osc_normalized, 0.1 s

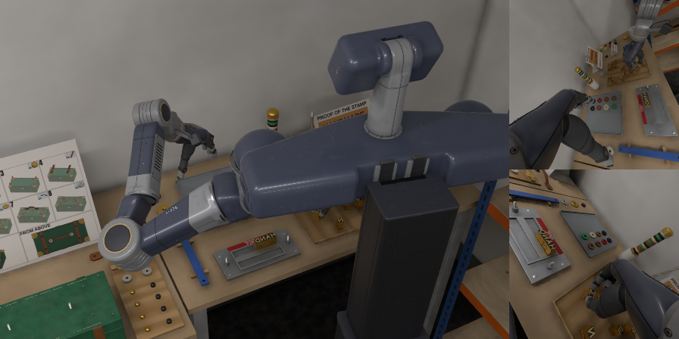R 388 -29 878, 0 0 -100, 79 62 0, 3, tips 15 33 124, 16 59 125, 7 44 67, -10 40 59, -21 39 54. L 403 300 1106, 0 0 -100, -63 78 0, 96, tips 15 12 123, 21 -106 124, 4 -106 125, -13 -107 122, -28 -104 102. Base. Camera -804 438 2147, 73 -17 -66, -23 -97 0

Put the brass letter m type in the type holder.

[-0.031, 0.148, 0.026, 0.000, 0.000, 0.000, 1.00, 0.000, 0.000, 0.000, 0.000, 0.000, 0.000, 0.000, 0.000, 0.000, 0.001, 0.005, -0.006, 0.000, 0.000, 0.000, 0.000, 0.000, 0.000, 0.000, 0.000, 0.000, -1.00, 0.000, 0.000, 0.000, 0.000, 0.000, 0.000, 0.000, 0.000, 0.000, 0.000, 0.000, 0.000, 0.000, 0.000, 0.000, 0.000, 0.000, 0.000]
